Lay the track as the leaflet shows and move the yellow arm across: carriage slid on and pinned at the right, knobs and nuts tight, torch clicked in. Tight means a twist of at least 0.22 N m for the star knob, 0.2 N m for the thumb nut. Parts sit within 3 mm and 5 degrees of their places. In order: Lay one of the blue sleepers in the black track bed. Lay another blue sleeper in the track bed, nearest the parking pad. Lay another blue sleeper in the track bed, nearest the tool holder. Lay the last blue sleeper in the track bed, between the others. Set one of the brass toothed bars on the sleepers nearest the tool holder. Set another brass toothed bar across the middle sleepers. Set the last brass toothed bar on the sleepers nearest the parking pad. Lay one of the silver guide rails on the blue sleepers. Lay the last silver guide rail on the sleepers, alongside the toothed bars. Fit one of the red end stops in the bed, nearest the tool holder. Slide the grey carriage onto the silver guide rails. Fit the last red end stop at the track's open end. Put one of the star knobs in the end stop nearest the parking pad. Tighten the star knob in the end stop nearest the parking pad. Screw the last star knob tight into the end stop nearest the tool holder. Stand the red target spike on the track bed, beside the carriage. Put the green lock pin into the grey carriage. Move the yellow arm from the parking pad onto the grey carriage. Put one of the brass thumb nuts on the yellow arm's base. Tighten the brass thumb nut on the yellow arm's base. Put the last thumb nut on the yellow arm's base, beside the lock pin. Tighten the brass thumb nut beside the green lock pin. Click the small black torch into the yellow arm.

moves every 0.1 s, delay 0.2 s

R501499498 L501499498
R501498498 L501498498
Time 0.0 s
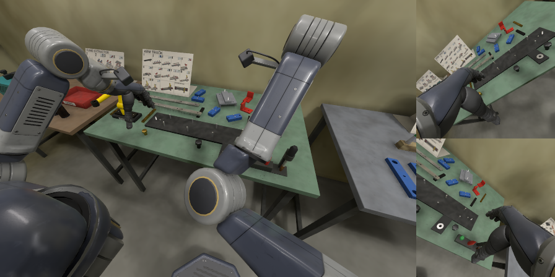C545 R548569348500600500531500595096t515488623i521606624m504606625r487607622l472604602e505569280 L446574350500600500469500405096t515512623i521394624m504394625r487393622l472396602e388570288 E518545

R501494499e500494500 L501493499e500494500
R501488499e500488500 L501487499e500488500
R500482498e500483500 L501482498e500483500
R500478498e501480501 L500478498e500480501
R501476498e501478502 L500476498e501479502
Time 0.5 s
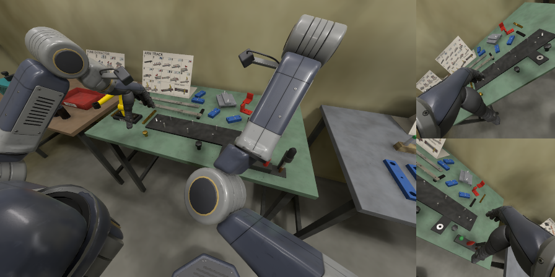C545 R548569348500600500531500595096t515488623i521606624m504606625r487607622l472604602e506569280 L446574350500600500469500405096t515512623i521394624m504394625r487393622l472396602e388570288 E518545

R501480498e501482501 L501480499e501483502
R501480499e501481501 L501480499e501482501
R501479499e500480500 L501479499e500480500
R501479498e500480500 L501478498e500480500
R500479498e500480500 L501478498e500480500
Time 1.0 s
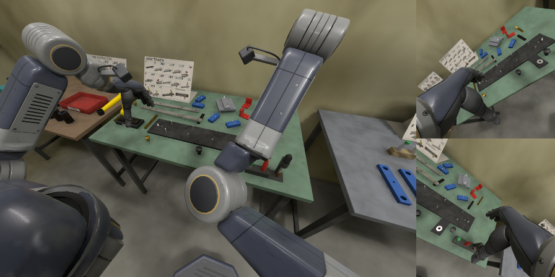C545 R548568348500600500531500595096t515488623i521606624m504606625r487607622l472604602e506569280 L446573350500600500469500405096t515512623i521394624m504394625r487393622l472396602e388570289 E518545

R501477498e500478500 L501477498e500478500
R501478498e500478500 L501478498e500479500
R501479499e500479500 L501478499e500480500
R501479499e500479500 L501478499e500479500
R501477498e501478501 L501476498e500478501
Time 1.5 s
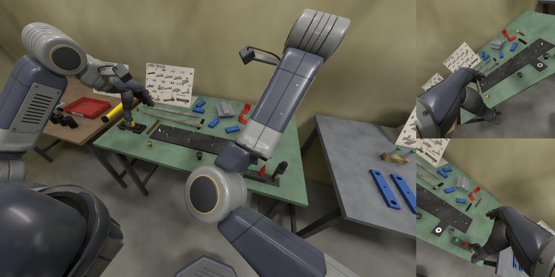C545 R548568348500600500531500595096t515488623i521606624m504606625r487607622l472604602e506569280 L446573350500600500469500405096t515512623i521394624m504394625r487393622l472396602e388570289 E518545

R501480498e500481500 L501480498e500481500
R501480498e500481500 L501481498e500482500
R500481498e500481500 L500480498e500482500
R500481498e500482500 L500480498e500482500
R501484499e500484500 L501484499e500484499
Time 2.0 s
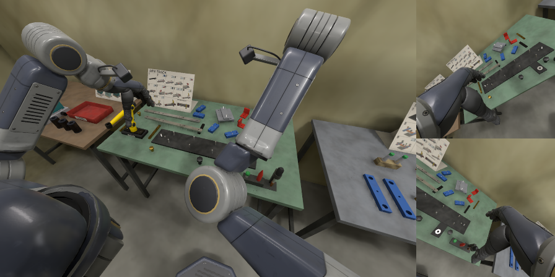C545 R548567348500600500531500595096t515488623i521606624m504606625r487607622l472604602e506569280 L446573350500600500469500405096t515512623i521394624m504394625r487393622l472396602e388570288 E518545

R501489499e500488499 L501489499e500489499
R501495498 L501495498
hold
hold
hold
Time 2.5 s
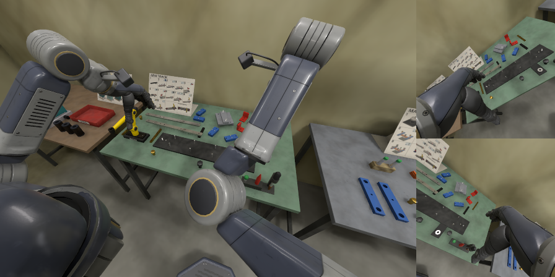C545 R548570348500600500531500595096t515488623i521606624m504606625r487607622l472604602e506570280 L446575350500600500469500405096t515512623i521394624m504394625r487393622l472396602e388571288 E518545

hold
L500510493500505500500
L500523488500510500500
L499532484501514500500
L498536482501516500500e500537475
L498538481500516500500
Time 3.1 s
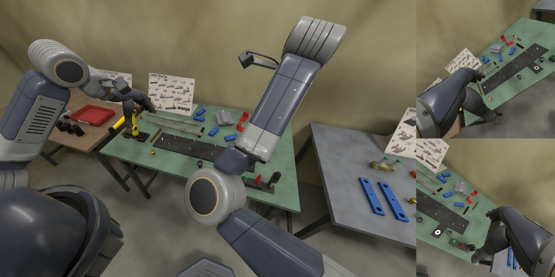C545 R548570348500600500531500595096t515488623i521606624m504606625r487607622l472604602e505570280 L446580348500600499462499407096t515512623i521394624m504394625r487393622l472396602e388576285 E518545

L499537482500516500500
L499533484500515500500
L500526487500512500500
L500514492500507500500
hold
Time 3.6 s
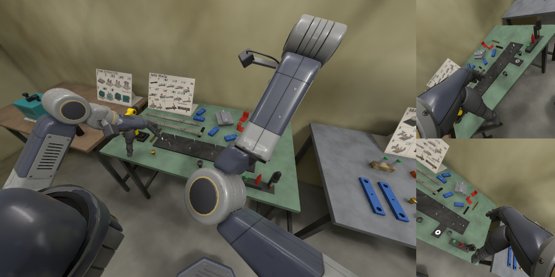C545 R548569348500600500531500595096t515488623i521606624m504606625r487607622l472604602e506569280 L445600339500600500436500423096t515512623i521394624m504394625r487393622l472396602e390596272 E518545

hold
L501499499
hold
R502498499501500500500
R505496500502500500500
R509492502504501500500e507501506
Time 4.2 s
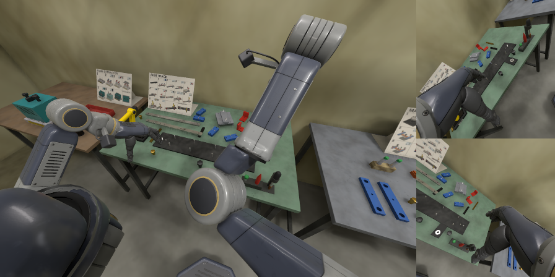C545 R548569348500600500531500595096t515488623i521606624m504606625r487607622l472604602e506569280 L445604337500600500432500427096t515512623i521394624m504394625r487393622l472396602e392600269 E518545

R512488504506502500500e511503509
R516485506507502500500e516505512
R519481507509501500500e519503514
R522478507510501499500e522503515
R525475507511502498500e526505516
